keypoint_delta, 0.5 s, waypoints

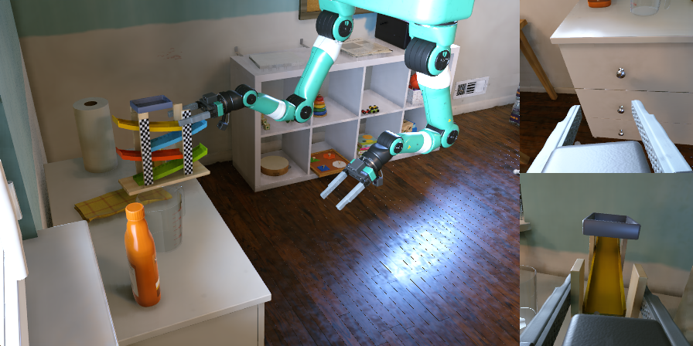R -245 632 1417, -83 8 -55, -55 0 84, 66. L 214 811 1246, -72 52 -47, -55 0 84, 60. Base. Camera 1343, 0 50 87, 100 0 0

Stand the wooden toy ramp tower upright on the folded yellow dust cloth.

R500500501495498507506498491 L500500501500500499500500499 B594487500
